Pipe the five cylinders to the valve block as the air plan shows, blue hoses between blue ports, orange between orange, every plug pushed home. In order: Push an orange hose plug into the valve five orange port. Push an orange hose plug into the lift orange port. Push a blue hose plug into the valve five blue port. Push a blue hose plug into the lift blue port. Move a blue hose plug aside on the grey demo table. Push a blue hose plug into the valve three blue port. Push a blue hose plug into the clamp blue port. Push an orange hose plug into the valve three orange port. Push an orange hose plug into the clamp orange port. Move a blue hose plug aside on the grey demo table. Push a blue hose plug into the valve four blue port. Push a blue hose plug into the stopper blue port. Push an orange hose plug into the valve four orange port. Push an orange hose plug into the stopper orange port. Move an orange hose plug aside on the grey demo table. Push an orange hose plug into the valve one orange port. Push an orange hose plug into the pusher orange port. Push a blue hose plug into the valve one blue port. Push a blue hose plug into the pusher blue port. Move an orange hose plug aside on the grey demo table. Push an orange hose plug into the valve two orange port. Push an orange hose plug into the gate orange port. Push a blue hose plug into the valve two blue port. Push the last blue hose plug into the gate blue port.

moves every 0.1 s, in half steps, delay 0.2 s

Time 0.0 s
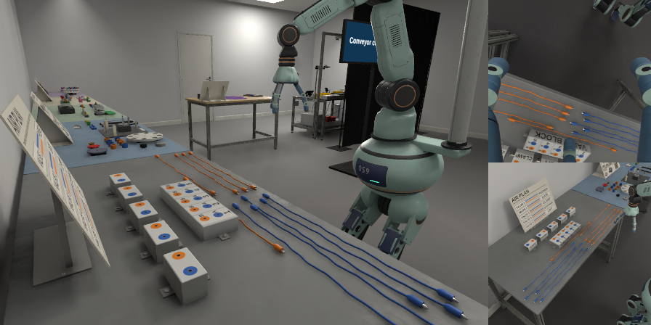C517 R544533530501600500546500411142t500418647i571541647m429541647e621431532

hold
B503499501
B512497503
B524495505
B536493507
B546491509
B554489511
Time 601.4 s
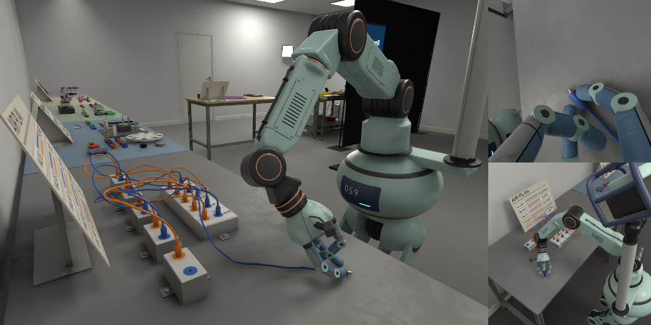C517 R555592374566574488427567514026t500529603i515509647m485509647e556482426

Ri500503501m499503501
Ri500506503m498507503
Ri500510503m498510504
Ri489501500m509501501
Ri479491487m521491487
Ri480492487m520492487
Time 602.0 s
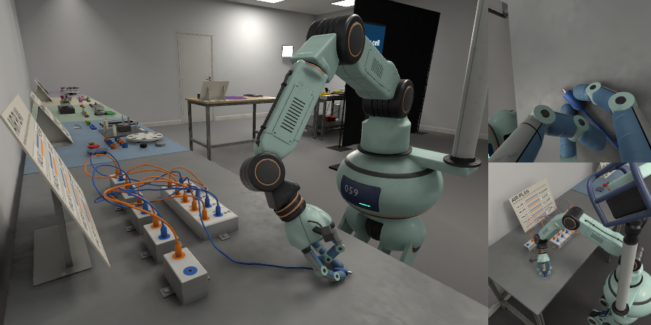C517 R555593374566574488427567513024t500528603i514506646m486506646e555484426

Ri482495489m518496488
Ri483500491m516501492
R500500500i483499491m515502493
Rt500500499m515502493
hold
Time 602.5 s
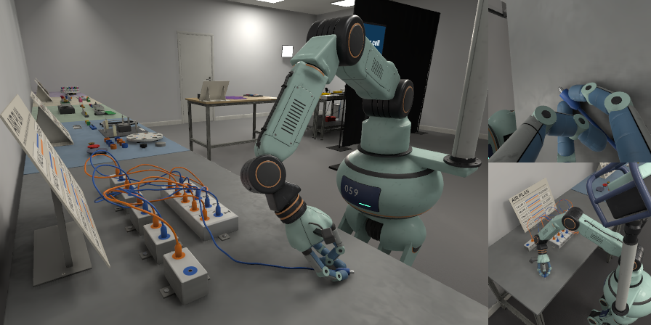C517 R555594374566574488427567514018t500528603i511501645m489500643e555485425

hold
hold
Ri488498495m513499495
Ri481494488m520495487
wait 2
Rm517499490
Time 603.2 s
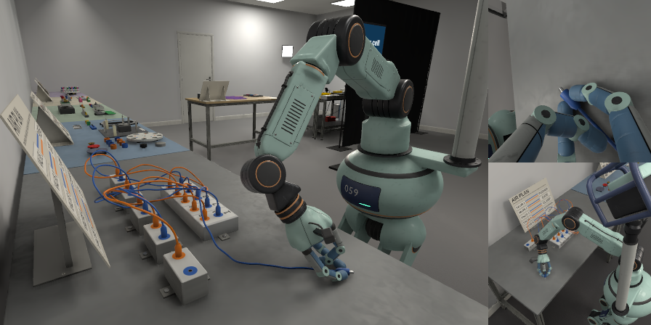C517 R555594374566574488427567514018t500529602i512501645m489499643e555485425

Rm517501491
Ri480496488m516501492
hold
hold
Ri481496488m520497487
Ri480495487m520497486
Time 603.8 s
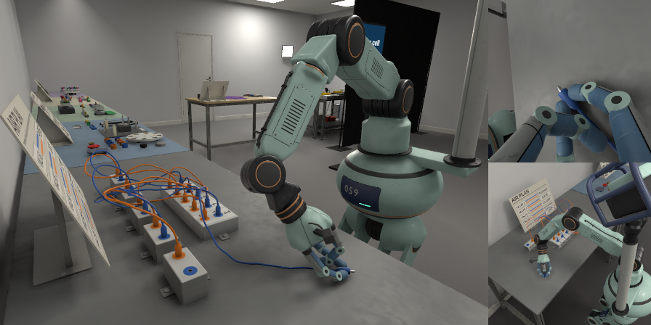C517 R555594374566574488427567514018t500529602i512500644m490497641e555485425

Ri480496488
Rm520499488
Rm520500489
Rm519501489
Ri480496488
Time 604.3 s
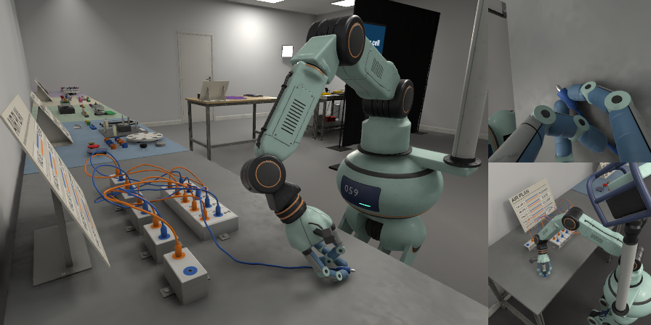C517 R555594374566574488427567514018t500529602i512499644m491494640e555485425

hold
hold
Ri510506498m487507502
Ri510506499m489506500
Ri510505499m489506500
Rt500500501i506505502m492507504
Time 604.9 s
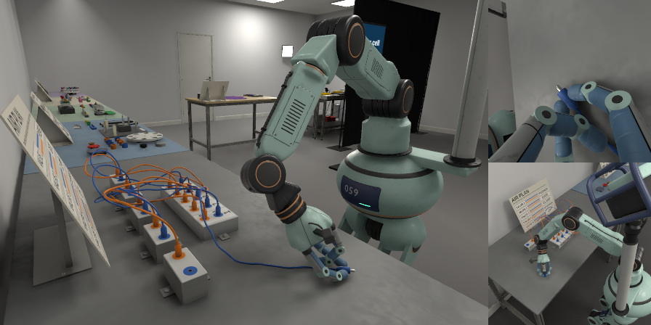C517 R555594374566574488427567514019t500529602i513500643m490496639e555485425

Ri499504504m499505505
Ri492504503m502503504
Ri486503502m505501502
Ri485505501m508501501
Ri490507502m509501501
